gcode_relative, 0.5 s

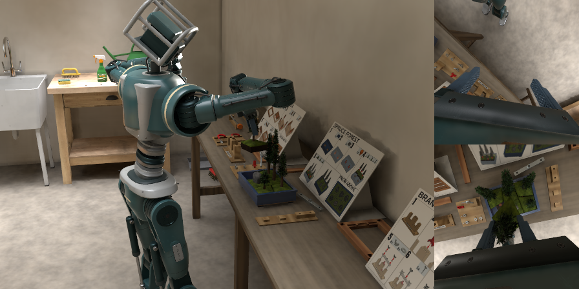R 395 -117 278, 27 -11 -96, -35 -94 1, 44. L 269 329 315, 0 0 -100, -29 96 0, 110. Base. Camera -702 -1619 877, 49 80 -34, 85 -52 0

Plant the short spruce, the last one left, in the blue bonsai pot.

T1 G91 G1 X26.3 Y34.8 Z-77.6 A-0.2 B0.2 C-15.6 S34.1
